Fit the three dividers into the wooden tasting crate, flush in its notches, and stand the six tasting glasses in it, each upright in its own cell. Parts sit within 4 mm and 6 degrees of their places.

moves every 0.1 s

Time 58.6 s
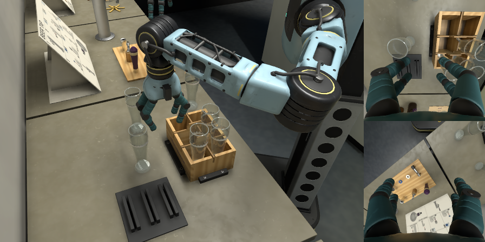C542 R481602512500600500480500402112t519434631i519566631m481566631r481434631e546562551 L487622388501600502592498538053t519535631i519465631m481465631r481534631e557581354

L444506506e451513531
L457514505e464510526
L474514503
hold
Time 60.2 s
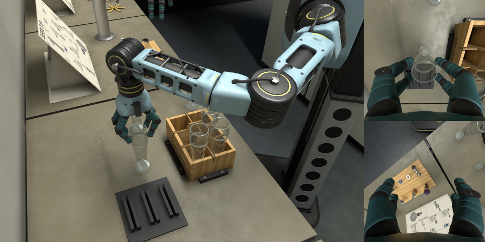C542 R481601512500600500480500402112t519434631i519566631m481566631r481434631e546562551 L471635389500600501592499538038t519527631i519473631m481472631r481528631e544588363

Lt500496500i500505500m500504500r500496500
Lt500496500i500505500m500504500r500496500
Lt500496500i500505500m500504500r500496500
Lt500499500i500503499m500503500r500497500
Lt500495499i500510497m500510498r500491498
Lt500490497i500517494m500516495r500484495
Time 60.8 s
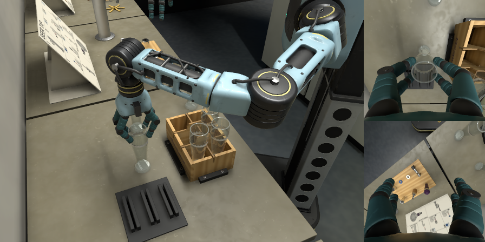C542 R481601512500600500480500402112t519434631i519566631m481566631r481434631e546562551 L471635389500600501592499538031t519524631i519477631m481475631r481525631e544588363

L501497501t500489496i500518494m500517494r500482494
L502486501
L502473501t499490497
L502460501
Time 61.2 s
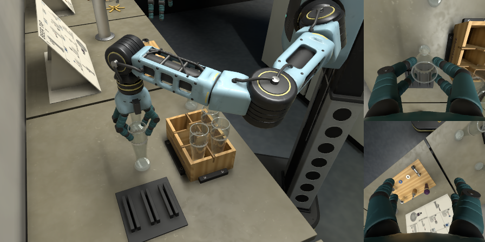C542 R481602512500600500480500402112t519434631i519566631m481566631r481434631e546562551 L471632389500600501592500538029t519523630i519478631m481477631r481524630e543587363

L502455501
L501464501
L501479501
hold
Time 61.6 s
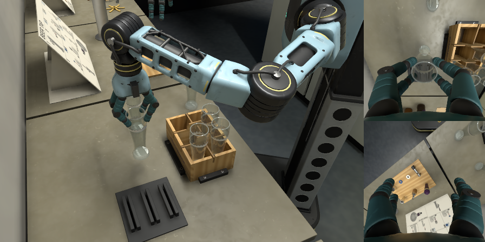C542 R481601512500600500480500402112t519434631i519566631m481566631r481434631e546562551 L471620389500600501592500538029t519523630i519478631m481477631r481524630e542584364

hold
hold
L517489506
L533480513
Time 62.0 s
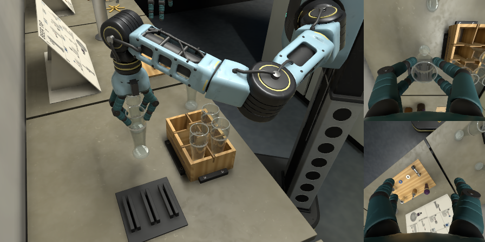C542 R481602512500600500480500402112t519434631i519566631m481566631r481434631e546562551 L472619389500600501592499538029t519523630i519478631m481477631r481524630e542584364

L549470518
L558466521
R502499501 L562463522
L562465523
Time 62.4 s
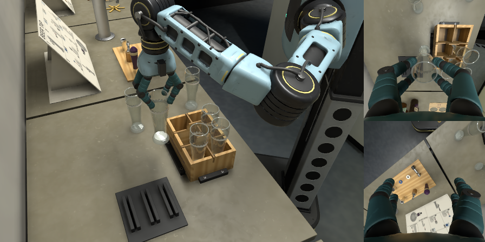C542 R481601512500600500480500402112t519434631i519566631m481566631r481434631e546562551 L488609395499600500592501538029t519523630i519478631m481477631r481524630e551581358

L556473520
L547486517
L532508511
L518528506
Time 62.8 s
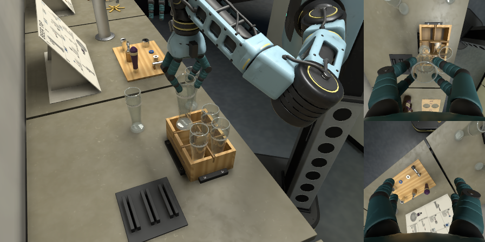C542 R481601512500600500480500402112t519434631i519566631m481566631r481434631e546562551 L504604401499600500592501538029t519523630i519478631m481477631r481524630e557578354

L508544503
L503551502
L502551501
L502547501
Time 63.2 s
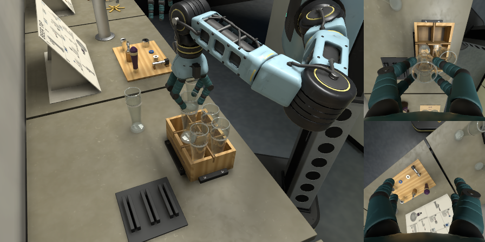C542 R481601512500600500480500402112t519434631i519566631m481566631r481434631e546562551 L505620402500600500592499538029t519523630i519478631m481477631r481524630e562578352

L502540501
L503532501
L502523500
L502515500
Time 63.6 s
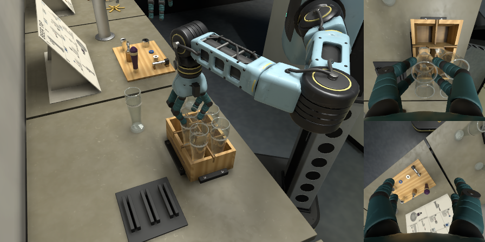C542 R481601512500600500480500402112t519434631i519566631m481566631r481434631e546562551 L506632402501600500592499538029t519523630i519478631m481477631r481524630e563579352

L501508501
hold
hold
L501501500
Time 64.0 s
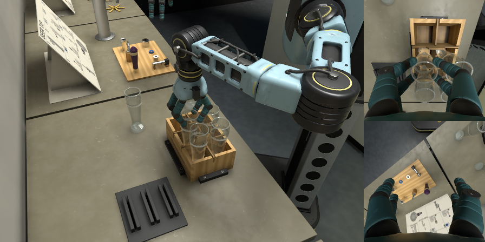C542 R481601512500600500480500402112t519434631i519566631m481566631r481434631e546562551 L506633402500600501592500538029t519523630i519478631m481477630r481524630e564579352

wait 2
Lt500495499i500508498m500508498r500492498
Lt500499500i500499500m500499500r500499500
L501499501t500502500i500498500m500498500r500502500
L501496501t500503500i500498500m500498500r500503500
L501480501r500502500
L498464503t500501500
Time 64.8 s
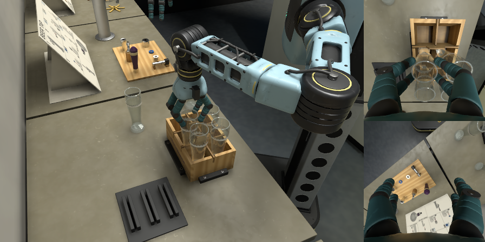C542 R481602512500600500480500402112t519434631i519566631m481566631r481434631e546562551 L505632402500600501592500538035t519526630i519475631m481474630r481527630e564579352

L484465513t500508500i500490500m500492500r500508500e474506510
L466476526
L452488536t500507500m500493500
L444494541
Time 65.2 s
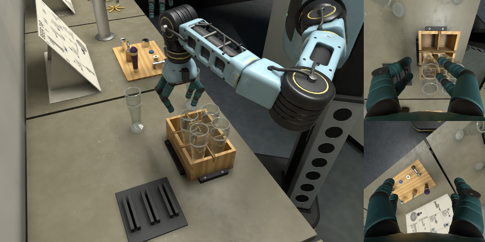C542 R481601512500600500480500402112t519434631i519566631m481566631r481434631e546561551 L497623407501600501592499538050t519533630i519467631m481467630r481533630e552583357

L443496543t500502501r500502501
L443496543
L444496544
L446497542m500499501e457497557
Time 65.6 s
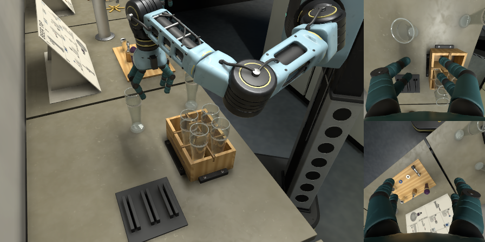C542 R481601512500600500480500402112t519434631i519566631m481566631r481434631e546561551 L477622421502600501592498538054t519535631i519465631m481466630r481535631e534587373

L454506536
L465514527
L479514517
L491509508
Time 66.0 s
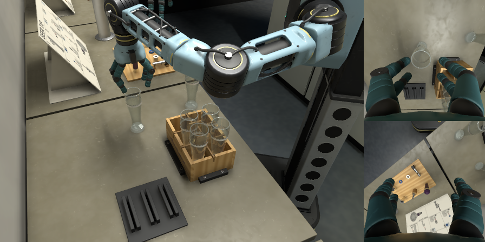C542 R481602512500600500480500402112t519434631i519566631m481566631r481434631e546562551 L464625430502600501592498538054t519535631i519465631m481465631r481535631e525587387

hold
hold
hold
hold
hold
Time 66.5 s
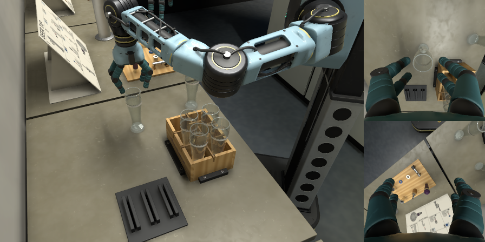C542 R481601512500600500480500402112t519434631i519566631m481566631r481434631e546562551 L463626431500600501592499538054t519535631i519465631m481465631r481535631e525587387

L500511500
L500522500t499495500i500505501m500505500r500495500
L500526500
L500521500t500495500i500505500m500505500r500495500
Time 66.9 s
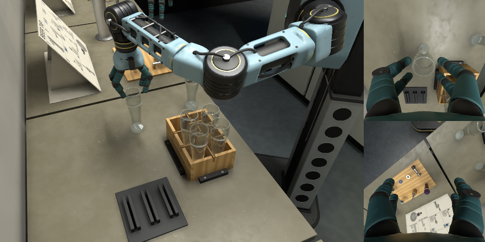C542 R481601512500600500480500402112t519434631i519566631m481566631r481434631e546562551 L463631431500600501592499538047t518532631i519468631m481468631r481533631e525589387

L501513501t500495500i500505500m500506500r500495500
Lt500495500i500506500m500506500r500494500
Lt500494500m500506500r500494500
Lt500494500i500505500m500506500r500494500
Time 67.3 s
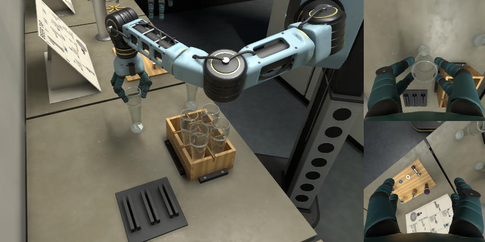C542 R481601512500600500480500402112t519434631i519566631m481566631r481434631e546562551 L463634431500600501592499538036t518526631i519474631m481473632r481527632e525590387

Lt500499499i500501499m500502499r500498499
Lt500496499i500509498m500509498r500492498
Lt500491497i500516495m500516495r500485495
Lt500488496i500520494m500521493r500480494
